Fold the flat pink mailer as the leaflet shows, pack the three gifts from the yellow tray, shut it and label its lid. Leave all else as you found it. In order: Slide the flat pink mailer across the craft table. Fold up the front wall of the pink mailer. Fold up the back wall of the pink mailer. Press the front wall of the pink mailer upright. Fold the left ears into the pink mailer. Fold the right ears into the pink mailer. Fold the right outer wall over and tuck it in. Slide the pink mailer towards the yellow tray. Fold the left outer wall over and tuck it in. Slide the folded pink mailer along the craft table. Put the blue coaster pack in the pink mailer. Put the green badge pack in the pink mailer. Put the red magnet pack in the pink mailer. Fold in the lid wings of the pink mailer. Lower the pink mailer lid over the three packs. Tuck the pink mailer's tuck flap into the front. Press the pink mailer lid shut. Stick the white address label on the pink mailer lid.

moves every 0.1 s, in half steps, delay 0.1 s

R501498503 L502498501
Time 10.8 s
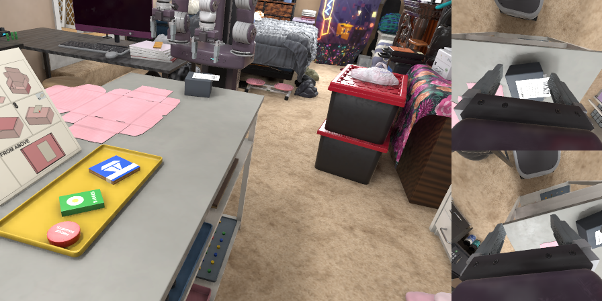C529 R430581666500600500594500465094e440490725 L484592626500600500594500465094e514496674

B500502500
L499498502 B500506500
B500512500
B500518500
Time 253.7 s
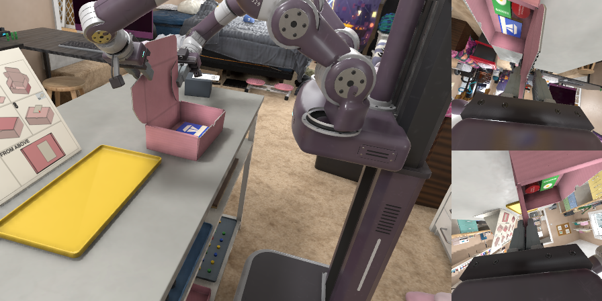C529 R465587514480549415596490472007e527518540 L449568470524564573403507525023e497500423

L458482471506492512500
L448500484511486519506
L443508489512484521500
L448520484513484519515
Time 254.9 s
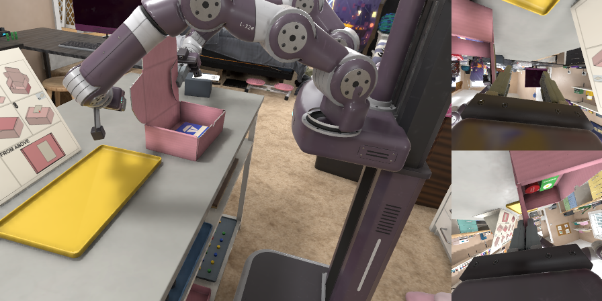C529 R465587514480549415596490472007e527518540 L430586455490549587401488495060e490515410

hold
L520496494501502503500
L534494489
L536492490500504500500
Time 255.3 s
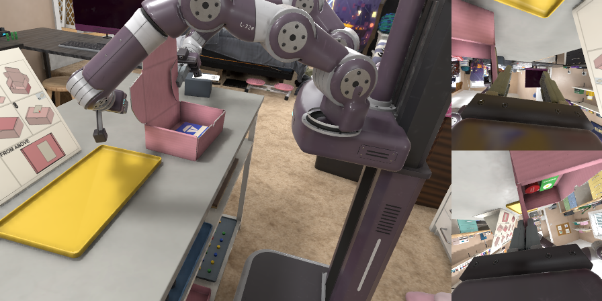C529 R465587514480549415596490472007e527518540 L432587455489548587401487495060e491514410

L532494493499506497500
L531496495499508497500
L531496499499508497500
L531496504500508496500
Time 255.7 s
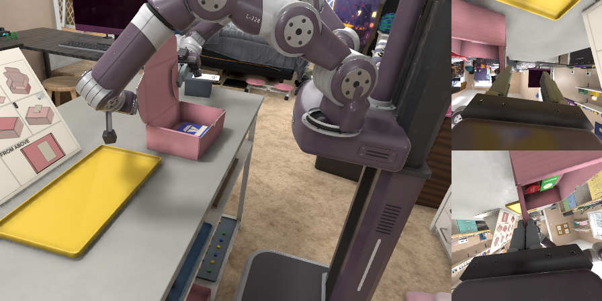C529 R465587514481549415596490473007e527518540 L438586453493549587401488499059e493510409

L534496507500508496500
L532498511498508495500
L530498516498510495500
L527500522501510494500
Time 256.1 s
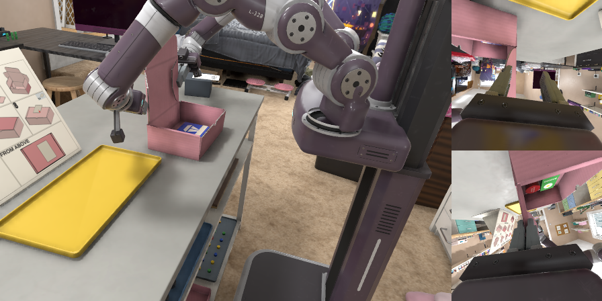C529 R465587514481549415596490473007e527519540 L445586455499550587401491504059e494508410

L525502523499512493500
L524502525499514493500
L522500528500514491500
L521502530498514490500
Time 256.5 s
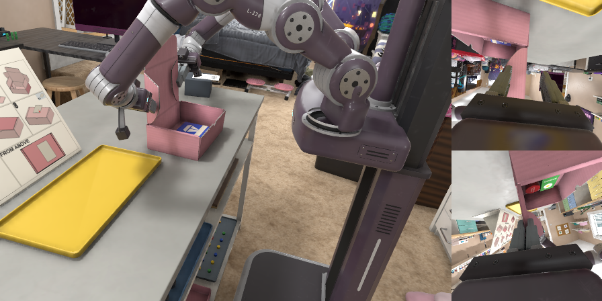C529 R465587515481550415596490473007e527518540 L450587459510550586401496514059e493509413

L519502531497514492500
L516502527499514493500
L513502524499512493500
L508500520500508496500
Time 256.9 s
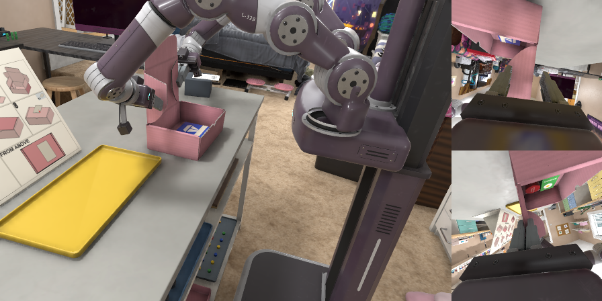C529 R465587515481550415596490473007e527518540 L454587466522550583403502525059e492512417

L505498518499504497500
L504498511
hold
L504498502
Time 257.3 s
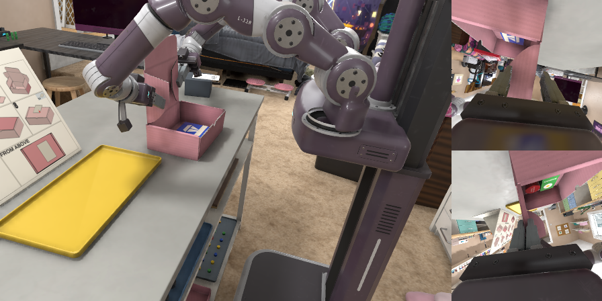C529 R465587515481550415596490473007e527518540 L454588469527550582404505529059e491513420

hold
L504498502501500503500
R508498497504502511500 L507496499504500511500
R512498497506502520500 L513496495507500519500
